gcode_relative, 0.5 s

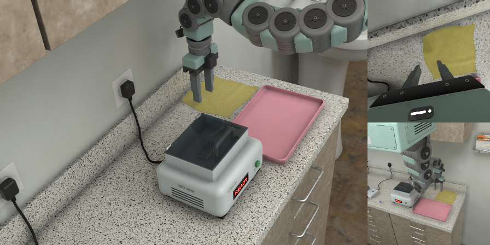R 594 77 64, 0 0 -100, -6 -100 0, 51. Base. Camera -100 1108 928, 48 -63 -62, -83 -55 -9

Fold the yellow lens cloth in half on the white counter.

G91 G1 X-0.9 Y0.4 Z-1.1 A0.0 B0.0 C0.0 S31.4
